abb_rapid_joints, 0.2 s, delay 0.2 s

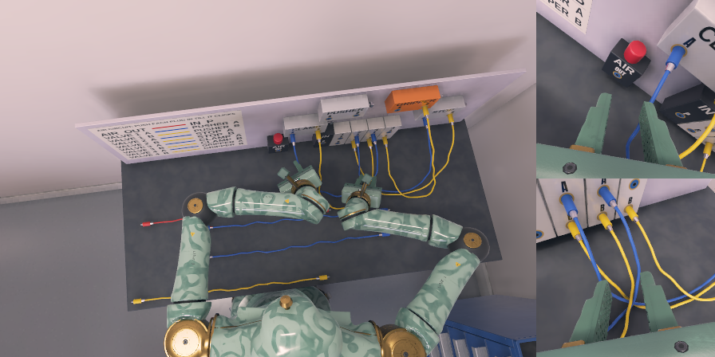R joints 100 43 -108 122 70 -115 -54, 553 -240 136, 67 -36 -64, -17 -93 34, 30. L joints 95 7 -85 100 94 -139 -8, 559 10 213, 66 23 -71, 50 -84 20, 30. Torso joints 252. Base. Camera 269 65 1305, 23 1 -97, 4 -100 0
T_ROB_R: MoveAbsJ [99.9,42.6,-108.1,121.6,70.2,-114.9,-54.1], vmax, fine, tool0;
T_ROB_R: g_MoveTo 30.3;
T_ROB_L: MoveAbsJ [95.4,7.1,-85.1,99.9,94.4,-139.0,-8.2], vmax, fine, tool0;
T_ROB_L: g_MoveTo 29.7;
Set_torso [251.7];
Set_base [0.0,0.0,0.0];

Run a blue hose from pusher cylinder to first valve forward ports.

T_ROB_R: MoveAbsJ [99.6,39.4,-110.6,123.4,86.0,-131.4,-22.5], vmax, fine, tool0;
T_ROB_L: MoveAbsJ [106.3,9.2,-103.1,106.4,115.7,-140.0,20.7], vmax, fine, tool0;
